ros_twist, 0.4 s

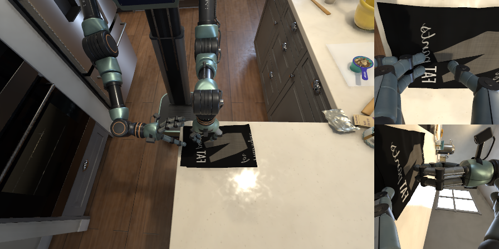R 599 160 1010, 5 99 -11, -10 11 99, 126, tips 0 -78 144, 12 91 136, -12 91 136. L 594 244 971, 3 0 -100, 0 100 0, 36, tips 0 27 145, 12 -26 147, -12 -26 146. Camera 859 242 1586, -47 -11 -88, -6 99 -9

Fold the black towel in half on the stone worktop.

right_twist: {linear: {x: -0.040, y: -0.001, z: -0.002}, angular: {x: 0.00, y: -0.43, z: 0.20}}
right_gripper: {position: 0.126}
right_thumb: {thumb_x: 0.000, thumb_y: 0.000, thumb_z: 0.000}
right_index: {index_x: 0.000, index_y: 0.005, index_z: -0.001}
right_middle: {middle_x: 0.000, middle_y: 0.005, middle_z: -0.001}
left_twist: {linear: {x: 0.000, y: 0.000, z: 0.000}, angular: {x: 0.00, y: 0.00, z: 0.00}}
left_gripper: {position: 0.036}
left_thumb: {thumb_x: 0.000, thumb_y: 0.000, thumb_z: 0.000}
left_index: {index_x: 0.000, index_y: 0.000, index_z: 0.000}
left_middle: {middle_x: 0.000, middle_y: 0.000, middle_z: 0.000}
